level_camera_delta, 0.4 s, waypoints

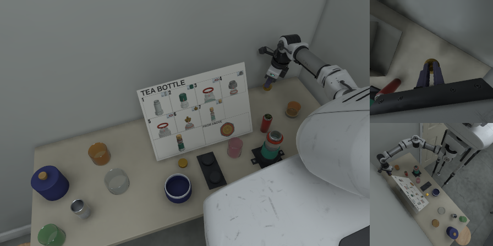R 313 853 860, -15 98 10, 52 -1 86, 10. Base. Camera 951, -5 79 61, 100 6 0

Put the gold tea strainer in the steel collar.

R480425364499446500496
